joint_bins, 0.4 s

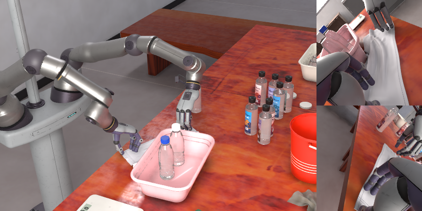R joints -21 56 84 24 26 -81, 546 36 17, 7 -2 -100, 21 98 -1, 31, tips 16 28 137, 25 76 138, 6 76 138, -14 76 134. L joints 9 62 39 18 71 -95, 657 290 51, 9 3 -100, -23 97 1, 31, tips 16 -27 137, 25 -75 138, 5 -75 138, -14 -76 134. Camera 1712 -996 1096, -60 63 -49, 75 66 -6

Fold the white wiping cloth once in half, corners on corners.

141 126 122 129 146 108 79 128 127 128 128 128 129 128 128 128 128 128 128 127 123 144 128 140 96 77 128 128 128 128 128 128 128 128 128 128 128 128
